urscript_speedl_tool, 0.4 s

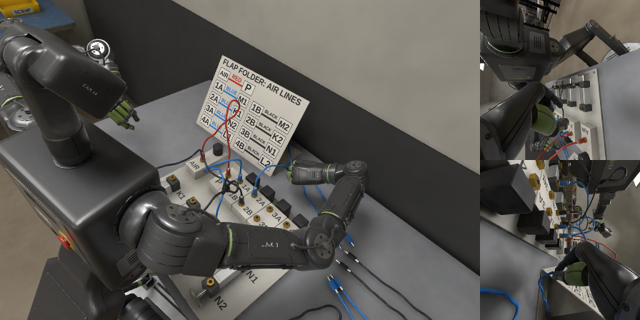R 214 754 675, -24 69 68, -97 -14 -20, 0, tips 15 39 126, 16 55 127, 7 45 63, -10 41 57, -22 41 51. L -301 615 754, 61 79 -8, 13 0 99, 13, tips 15 -27 124, 15 -67 125, 6 -44 74, -10 -41 66, -21 -39 60. Base. Camera 826, 4 71 70, 100 -6 0

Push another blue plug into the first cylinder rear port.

speedl(in_tool([-0.002, -0.044, -0.071, 0.20, -0.03, 0.05]), a=5) # right
rq_move(255) # right
set_thumb([0.000, 0.000, 0.000]) # right
set_index([0.000, 0.000, 0.000]) # right
set_middle([0.000, 0.000, 0.000]) # right
set_ring([-0.002, 0.004, -0.003]) # right
set_little([0.000, 0.000, 0.000]) # right
speedl(in_tool([-0.001, -0.001, 0.000, 0.00, 0.00, 0.00]), a=5) # left
rq_move(221) # left
set_thumb([0.000, 0.000, 0.000]) # left
set_index([0.000, 0.000, 0.000]) # left
set_middle([0.000, 0.000, 0.000]) # left
set_ring([0.000, 0.000, 0.000]) # left
set_little([0.000, 0.000, 0.000]) # left
set_base([0.000, 0.000, 0.000])
